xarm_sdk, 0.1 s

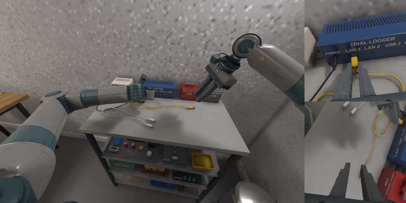R 644 -27 138, 7 38 -92, 86 44 25, 26. L 709 272 36, 79 15 -59, 18 -98 0, 14. Base. Head 20 36. Camera 138 30 451, 76 27 -60, 33 -94 0
right.set_servo_cartesian([643.7, -27.4, 138.2, 165.0, -17.4, 121.6])
right.set_gripper_position(172)
left.set_servo_cartesian([708.5, 271.8, 36.2, -180.0, -53.5, 10.6])
left.set_gripper_position(91)
base.move(0.0, 0.0, 0.0)
head.move(19.5, 36.4)

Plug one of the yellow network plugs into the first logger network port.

right.set_servo_cartesian([643.8, -27.4, 138.1, 165.0, -17.4, 121.6])
left.set_servo_cartesian([714.7, 273.2, 36.0, -180.0, -53.6, 10.6])
left.set_gripper_position(0)
